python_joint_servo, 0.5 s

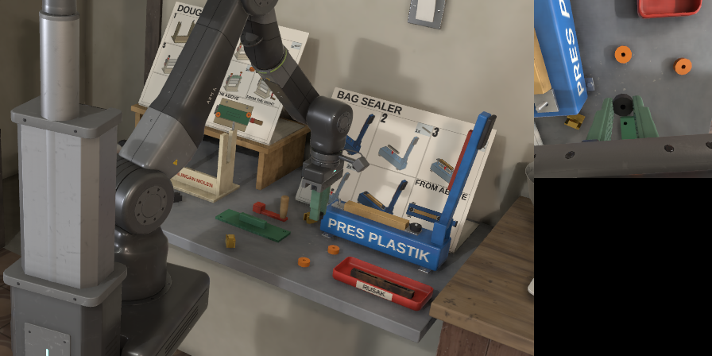R joints 25 43 90 0 47 78, 474 -261 84, 0 0 -100, -98 21 0, 23. Torso joints 461. Base. Camera -1113 -568 866, 88 24 -40, 30 -95 10
arm.servo_j([0.429, 0.746, 1.578, 0.000, 0.816, 1.358])
arm.gripper.move(0.023)
torso.move(0.461)
base.move(0.000, 0.000, 0.000)

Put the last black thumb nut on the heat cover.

arm.servo_j([0.410, 0.807, 1.318, 0.002, 1.018, 1.115])
arm.gripper.move(0.013)
